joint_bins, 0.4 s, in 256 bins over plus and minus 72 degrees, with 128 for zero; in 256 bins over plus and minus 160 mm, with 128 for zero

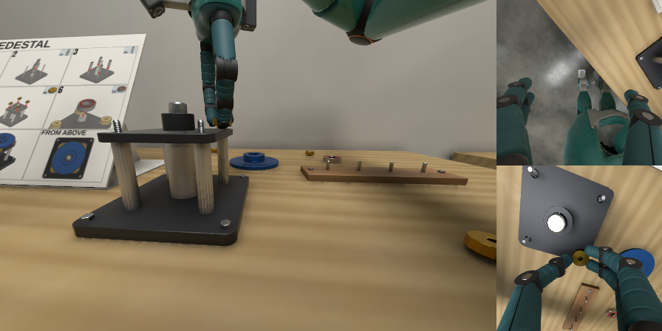R joints 108 77 -56 130 -69 98 -75, 368 -182 109, -1 0 -100, 92 -40 0, 16, tips 0 -17 145, 12 16 146, -12 16 146. L joints 121 72 -54 129 -57 102 1, 331 149 179, 0 0 -100, 0 -100 0, 126, tips 0 75 145, 12 -74 147, -12 -74 147. Torso joints 403. Base. Camera 170 -61 100, 74 -62 -26, -65 -76 0

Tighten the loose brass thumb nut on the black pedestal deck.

134 130 120 128 129 124 217 3 128 128 128 128 128 128 128 128 128 128 128 128 128 128 128 128 255 128 128 128 128 128 128 128 128 128 128 128 128 128
